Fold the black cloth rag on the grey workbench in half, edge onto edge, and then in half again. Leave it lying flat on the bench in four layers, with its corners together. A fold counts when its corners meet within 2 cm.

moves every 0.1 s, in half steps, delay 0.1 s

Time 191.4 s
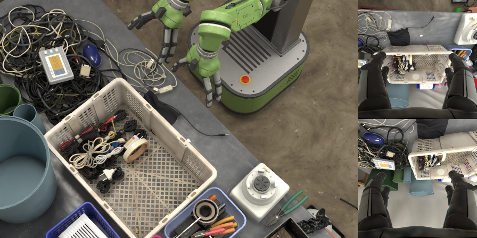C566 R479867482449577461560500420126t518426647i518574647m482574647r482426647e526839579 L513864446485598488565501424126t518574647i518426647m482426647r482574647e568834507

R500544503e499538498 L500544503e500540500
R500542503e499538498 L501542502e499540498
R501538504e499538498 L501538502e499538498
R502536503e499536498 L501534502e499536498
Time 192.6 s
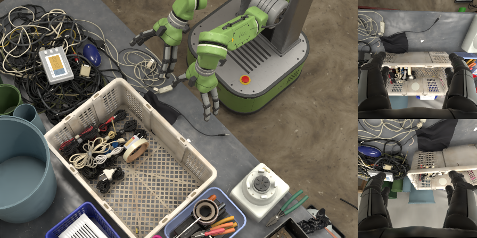C566 R479891482449577461560500420126t518426647i518574647m482574647r482426647e526862579 L513888446485598488565501424126t518574647i518426647m482426647r482574647e569858507

R501532502e498536497 L500532503e499536498
R500534503e499536498 L500534503e499536498
R500536503e499536498 L501534504e499536498
R500536503e499536498 L501536504e499536498
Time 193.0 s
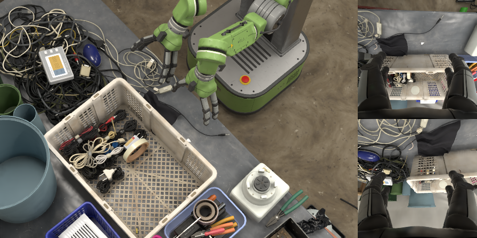C566 R479899482449577461560500420126t518426647i518574647m482574647r482426647e526870579 L513896446485598488565501424126t518574647i518426647m482426647r482574647e569865507

R500534503e499536498 L500534503e499536498
R501532502e499534498 L501534502e498534497
R501532502e499534498 L501532502e498534497
R501534502e499534498 L501532502e499534498
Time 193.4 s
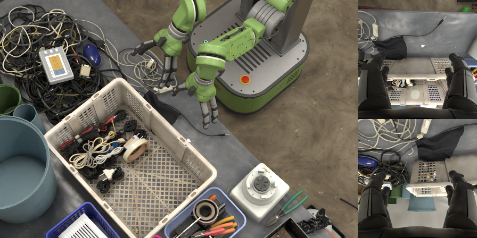C566 R479906482449577461560500420126t518426647i518574647m482574647r482426647e526877579 L513903446485598488565501424126t518574647i518426647m482426647r482574647e569873507

R500534503e499534498 L500532503e499534498
R501532504e499534498 L500532503e499534498
R501532504e499534498 L500534503e499534498
R500532503e499534498 L500532503e499532498
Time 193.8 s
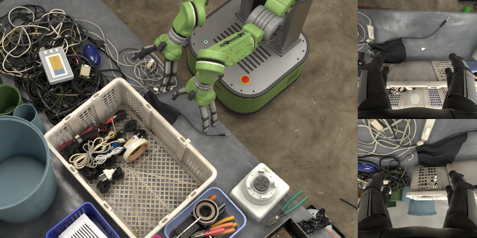C566 R479913482449577461560500420126t518426647i518574647m482574647r482426647e526884579 L513910446485598488565501424126t518574647i518426647m482426647r482574647e569880507

R500530503e498532497 L501530502e499532498
R501524502e499530496 L501524502e498530497
R501516502e498524494 L501514502e495524496
hold
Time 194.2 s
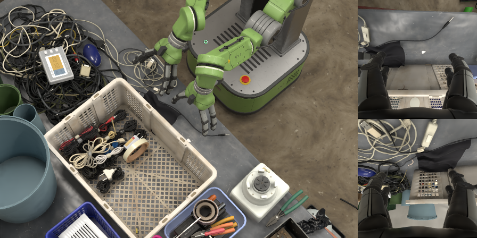C566 R479919482449577461560500420126t518426647i518574647m482574647r482426647e526891579 L513916446485598488565501424126t518574647i518426647m482426647r482574647e568887507

hold
hold
hold
R498502501t500502500i500498500m500498500r500502500 Lt500498500i500502500m500502500r500498500
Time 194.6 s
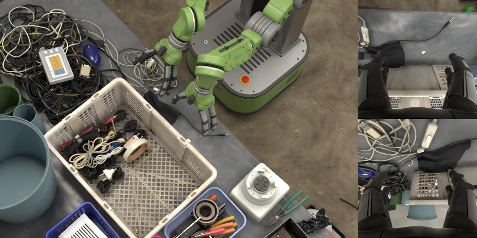C566 R479920482449577461560500420126t518426647i518574647m482574647r482426647e526892579 L513916446485598488565501424126t518574647i518426647m482426647r482574647e568888507

R497504500t500507500i500493500m500493500r500507500 Lt500493500i500507500m500507500r500493500
R495508496t500512500i500488500m500488500r500512500 Lt500488500i500512500m500512500r500488500
R492512493t500511500i500489500m500489500r500511500 Lt500489500i500511500m500511500r500489500
R492514493t500509500i500489500m500489500r500511500 Lt500491500i500511500m500511500r500489500
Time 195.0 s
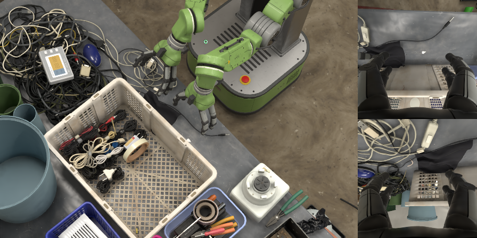C566 R478921481449577461560500420114t518435647i518565647m482565647r482436647e526893578 L513917446485598488565501424114t518565647i518435647m482435647r482565647e568888507

R492514493t500506500i500489500m500489500r500511500 Lt500494500i500511500m500511500r500489500
R491514495t500505500i500489500m500489500r500511500 Lt500495500i500511500m500511500r500489500
R491514495t500505500i500489500m500489500r500511500 Lt500495500i500511500m500511500r500489500
R492514493t500506500i500489500m500489500r500511500 Lt500494500i500511500m500511500r500489500
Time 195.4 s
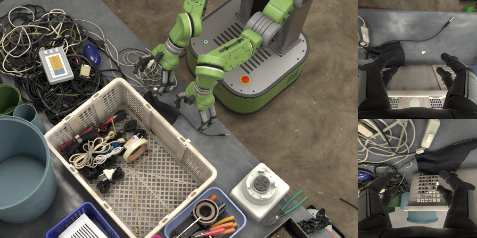C566 R476924479449577461560500420092t518444647i518552647m482552647r482448647e525893577 L513917446485598488565501424092t518556647i518448647m482448647r482552647e568888507

R492514493500502497500t500508500i500489500m500489500r500511500 Lt500493500i500511500m500511500r500489500
R492516493500504497500t500509500i500489500m500489500r500511500 Lt500492500i500512500m500512500r500488500
R492516493502504496500t500509500i500488500m500488500r500512500 Lt500491500i500512500m500512500r500488500
R494516495502504496500t500509500i500488500m500488500r500512500 Lt500491500i500512500m500512500r500488500
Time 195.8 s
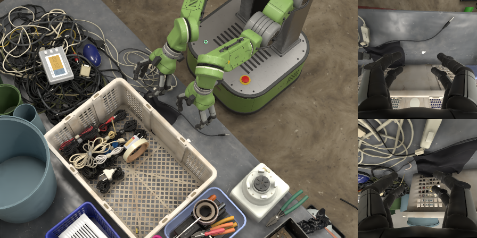C566 R475928478449578463559499419070t518453647i518539647m482539647r482461647e524892575 L513917446485598488565501424071t518548647i518461647m482461647r482539647e568888507

R494516495502506496500t500508500i500488500m500488500r500512500 Lt500491500i500512500m500512500r500488500
R494518495504506495500t500510500i500487500m500487500r500513500 Lt500490500i500512500m500512500r500488500
R494514495504504495500t500512500i500494500m500494500r500506500 Lt500488500i500506500m500506500r500494500
R495516496502504496500t500512500i500494500m500494500r500506500 Lt500488500i500506500m500506500r500494500
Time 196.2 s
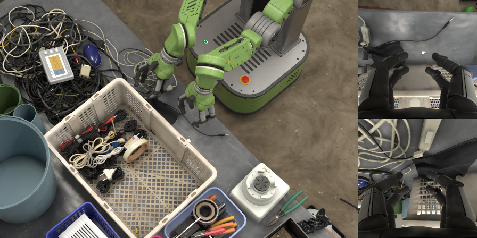C566 R473931476451580466556499417045t518464647i518525647m482525647r482475647e523891572 L513917446485598488565501424045t518536647i518475647m482475647r482525647e568888507

R496520498t500513500i500496500m500496500r500504500 Lt500487500
R497520500500502500500t500504499i500492498m500492498r500508498 Lt500496499i500509498m500509498r500491498
R498520501t500512495i500479492m500479492r500521492 Lt500488496i500520493m500520493r500480493
R501516502t500502499i500498499m500498499r500502499 Lt500497499i500502499m500502499r500498499
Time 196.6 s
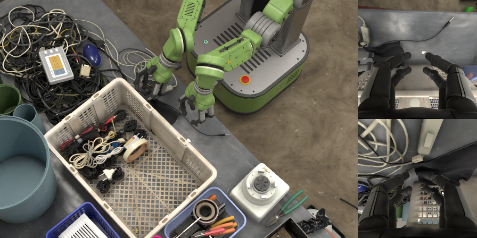C566 R472936475451581468554500416026t518476647i518519646m482518646r482482646e522890570 L513917446485598488565501424027t518524647i518481646m482481646r482519646e568888507

R501510502t500509498i500492497m500492497r500508497 Lt500498501i500494502m500494502r500506502
R500506503t500498503i500511504m500511504r500489504
hold
R500498503 Li500498500m500498500r500502500
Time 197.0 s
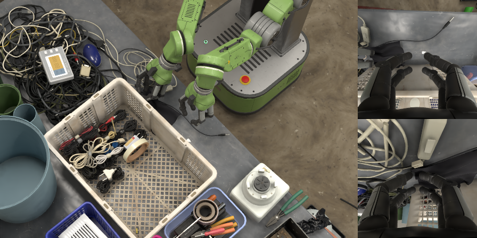C566 R472938475451581468554500416016t518482646i518514645m482514645r482486645e522891570 L513917446485598488565501424025t518521647i518480647m482480647r482520647e568888507

Rt500499500
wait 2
R501500502
R501502502
R501506502
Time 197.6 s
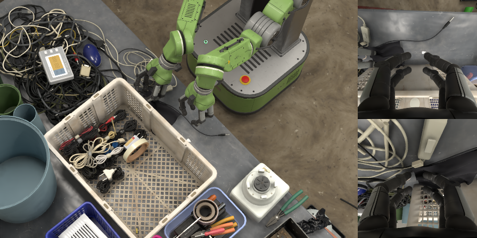C566 R472938475451581468554499416024t518480646i518520647m482520647r482480647e522891570 L513917446485598488565501424026t518521647i518479646m482479646r482521646e568888507

R500506503
R500504503
R500506503
L500498503
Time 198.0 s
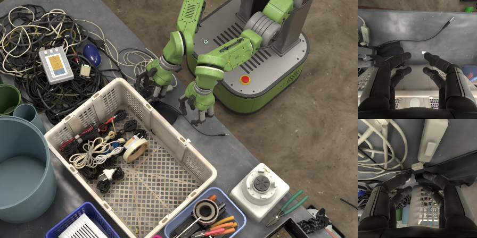C566 R472939475451581468554499416024t518480646i518520646m482520647r482480647e522891570 L513917446485598488565501424026t518521647i518479646m482479646r482521646e568888507

R500506503
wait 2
Rt500504500i500496500m500495500r500505500
hold
Rt500504500m500495500r500505500
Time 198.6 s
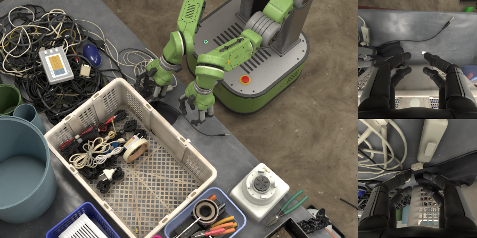C566 R472939475451581468554499416023t518480646i518519646m482519647r482481647e522891570 L513917446485598488565501424026t518521647i518479646m482479646r482521646e568888507

Rt500504500i500496500m500495500r500505500
Rt500504500i500496500m500495500r500505500
Rt500504500i500496500m500495500r500505500
Rt500505500i500496500m500495500r500505500
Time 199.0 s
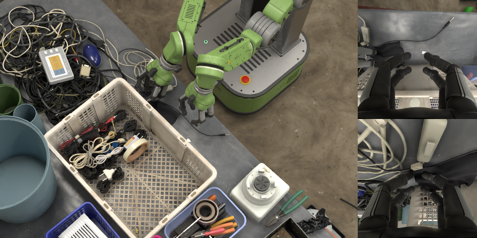C566 R472939475451581468554499416016t518485646i518517646m482513647r482487647e522891570 L513917446485598488565501424026t518521647i518479646m482479646r482521646e568888507

Rt500505500i500495500m500495500r500505500
R499508506t500505500m500495500r500505500
Rt500505500i500495500m500495500r500506500
Rt500505500i500495500m500494500r500506500
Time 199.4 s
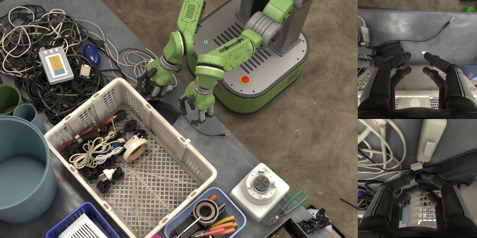C566 R472939475451581467554499416008t518491647i518514647m482508647r482492647e522891570 L513917446485598488565501424026t518521647i518479646m482479646r482521646e568888507

Rt500505500i500495500m500494499r500507499
Rt500505500i500494500m500493499
Rt500505500
Ri500494500
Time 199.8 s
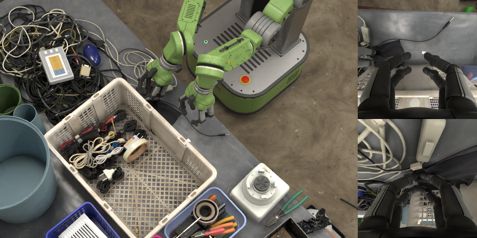C566 R473939475451581467554498416000t518496647i518512647m482507648r482494648e522891570 L513917446485598488565501424026t518521647i518479646m482479646r482521646e568888507

Ri500493499
hold
Ri500492499
R500500503500500500500
Ri500492499
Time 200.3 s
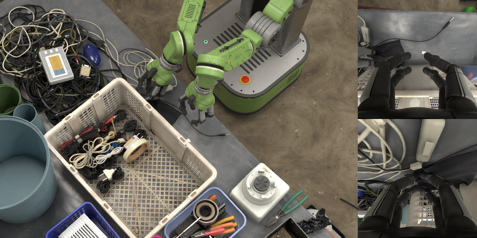C566 R473939475451581467554498416000t518497648i518511648m482506649r482494649e522891570 L513917446485598488565501424026t518521647i518479646m482479646r482521646e568888507

R498502504503500500500i500490498
R499496506t501508496i500488494m500487494r500512494
R501488504t501518490i500474485m500473484r500527485
R501482502t500527482i500463473m500460471r500540472
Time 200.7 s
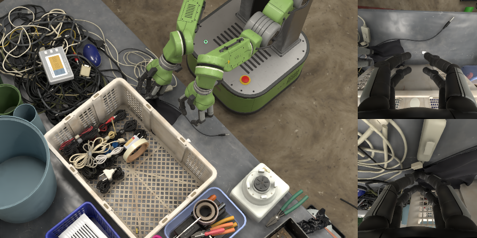C566 R473939475452582468554499416000t518498647i518507648m482505649r482494648e522891570 L513917446485598488565501424026t518521647i518479646m482479646r482521646e568888507

R501482502t500524485i500466478m500463475r500536476
Rt500517490i500474485m500472484r500527484
Rt500518490i500473485m500471483r500528484
Rt500521488i500468481m500467479r500532480
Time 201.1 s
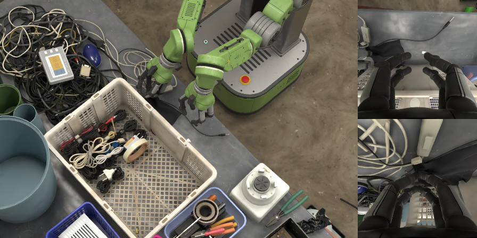C566 R473936475451581468554499416000t518499647i518508648m482505648r482495648e522890570 L513917446485598488565501424026t518521647i518479646m482479646r482521646e568888507

Rt500524485i500464477m500463475r500536476
Rt500497500i500496499m500499499r500501499
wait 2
Rm500498498
Rt500509496i500485493m500486493r500514493
Rt500512494i500481490m500482490r500518490
Rt500514492i500478488m500479488r500521488
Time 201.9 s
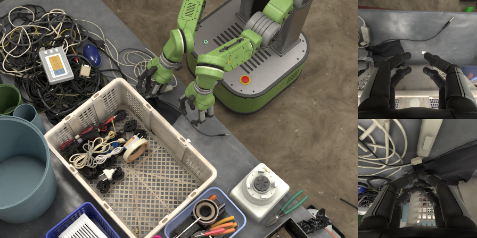C566 R473936475451581468554499416000t518495647i518507648m482506647r482494648e522890569 L513917446485598488565501424026t518521647i518479646m482479646r482521646e568888507

Rt500515492i500477487m500477487r500523487
Rt500519489i500470482m500471482r500529482
Rt500522487i500467479m500468479r500532479
Rt500521488i500468480m500469480r500531480
Rt500520488i500469481m500470481r500530481
Rt500519489i500470482m500471482r500529482
hold
Rt500520488i500469481m500470481r500530481
Ri500470481
hold
Ri500469480
Ri500468480m500469480r500531480
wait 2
Rr500530480
Ri500469480
hold
Rt500521487i500468479r500531479
Rm500468479
Ri500467479
R501496502t500522487i500466478m500467478r500532478
R501494502
R503490500t500521487i500467478m500468479r500532479
R504486502i500468479r500531480
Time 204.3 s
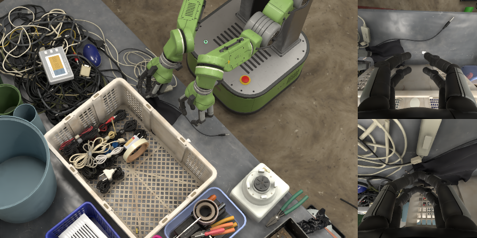C566 R473935475451581468554499416000t518497646i518506647m482505647r482495647e522890569 L513917446485598488565501424026t518521647i518479646m482479646r482521646e568888507

R506482501i500467479r500532479
R506484501i500467478m500467478
R504488502
R501494502
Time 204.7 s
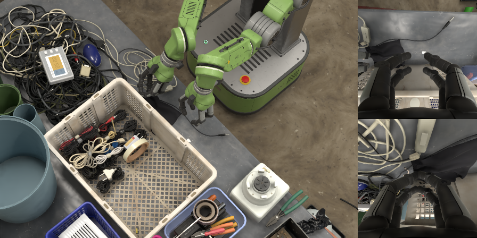C566 R474933475451581468554499416000t518497646i518506647m482505647r482495647e523889569 L513917446485598488565501424026t518521647i518479646m482479646r482521646e568888507

hold
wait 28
R501498502500498500500m500468479
R501500502500496500500t500511492i500478486m500479487r500520487
R501502502502492499500t500492499i500501496m500502497r500497497
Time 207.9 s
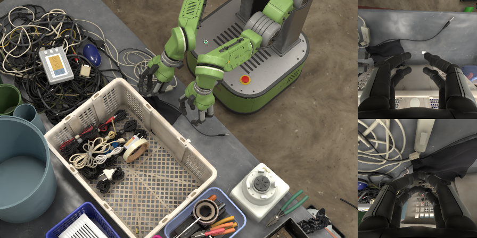C566 R474932475452581468555499416000t518497646i518506647m482505647r482495647e523889569 L513917446485598488565501424026t518521647i518479646m482479646r482521646e568888507

R502502499502488499500t500480501i500518500m500519500r500480500
R503502498500486497500t500479502i500521501m500521501r500479501
R503504498500486497500t500484501
R502508499500490497500m500509500
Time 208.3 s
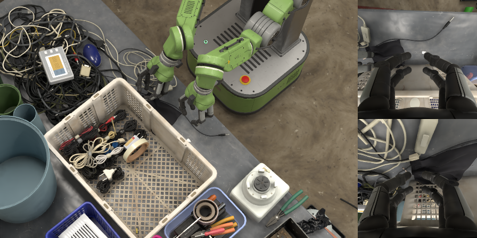C566 R475933474456582465561499421028t518477647i518521647m482521647r482479647e522890570 L513917446485598488565501424026t518521647i518479646m482479646r482521646e568888507

R502512499502492499500
R503514500
R501516502
R501514502
